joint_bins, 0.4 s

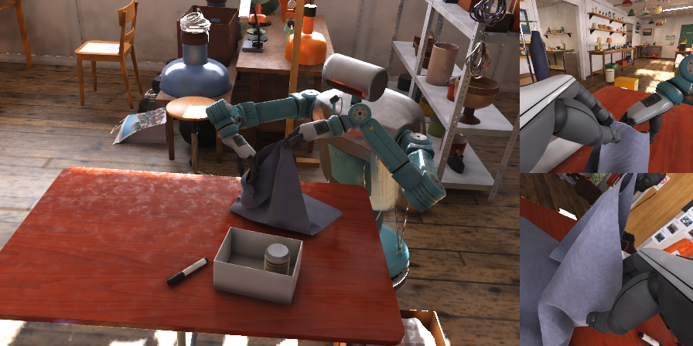R joints 114 15 -55 56 102 -85 -43, 686 -34 881, 1 17 -98, 7 98 17, 36, tips 15 21 124, 21 72 125, 4 72 125. L joints 118 40 -53 119 63 -75 92, 608 53 1012, 25 -69 -69, -96 -8 -26, 0, tips 14 -36 126, 20 -51 126, 5 -51 125. Torso joints 33. Camera 1559 921 1684, -59 -61 -52, -74 67 5

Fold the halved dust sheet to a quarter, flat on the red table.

128 128 128 128 128 128 128 84 128 130 127 128 125 128 128 126 128 128 128 128 128 128 128 128 0 128 128 128 128 128 128 128 128 128 128
